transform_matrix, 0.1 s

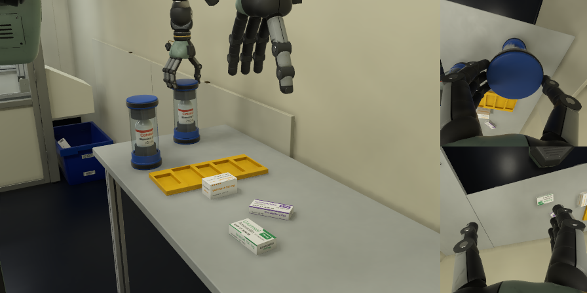R 441 -507 433, 0 0 -100, 0 100 0, 126, tips 0 -75 145, 23 74 147, 0 74 147, -23 74 147. L 573 445 221, 0 0 -100, 95 30 0, 93, tips 0 58 144, 23 -48 146, 0 -53 146, -23 -48 146. Base. Camera 133 -1168 574, 31 89 -34, 94 -34 -1
right matrix: -1.000 0.000 0.000 0.441 0.000 1.000 0.003 -0.507 0.000 0.003 -1.000 0.433; gripper: 0.126; thumb: 0.000 -0.075 0.145; index: 0.023 0.074 0.147; middle: 0.000 0.074 0.147; ring: -0.023 0.074 0.147
left matrix: -0.297 0.955 -0.002 0.573 0.955 0.297 -0.004 0.445 -0.004 -0.003 -1.000 0.221; gripper: 0.093; thumb: 0.000 0.058 0.144; index: 0.023 -0.048 0.146; middle: 0.000 -0.053 0.146; ring: -0.023 -0.048 0.146
base: 0.000 0.000 0.000

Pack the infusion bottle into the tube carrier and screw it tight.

right matrix: -1.000 0.000 -0.002 0.443 0.000 1.000 0.001 -0.506 0.002 0.001 -1.000 0.433
left matrix: 0.100 0.995 -0.005 0.572 0.995 -0.100 -0.011 0.445 -0.011 -0.004 -1.000 0.207; gripper: 0.078; thumb: 0.000 0.024 0.143; index: 0.023 -0.033 0.146; middle: 0.000 -0.032 0.146; ring: -0.023 -0.032 0.146
